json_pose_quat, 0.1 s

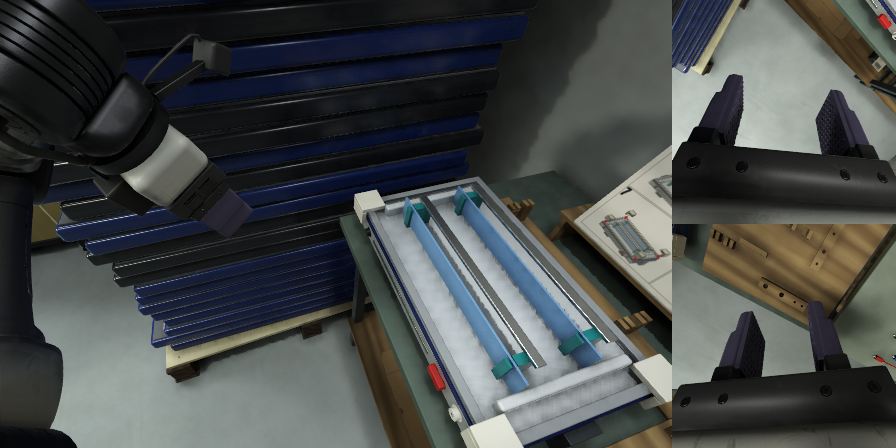R 324 -346 353, 35 5 -94, 14 -99 0, 41. L 305 320 387, 39 0 -92, 0 -100 0, 67. Base. Head 44 48. Camera 217 54 623, 48 46 -74, 69 -72 0
{"right": {"position": [0.324, -0.346, 0.353], "rotation": [0.011, -0.981, -0.070, -0.178], "gripper": 0.041}, "left": {"position": [0.305, 0.320, 0.387], "rotation": [0.001, -0.980, -0.001, -0.199], "gripper": 0.067}, "base": [0.000, 0.000, 0.000], "head": [0.761, 0.840]}

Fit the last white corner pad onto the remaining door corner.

{"right": {"position": [0.345, -0.372, 0.323], "rotation": [0.021, -0.976, -0.148, -0.158], "gripper": 0.072}, "head": [0.759, 0.840]}
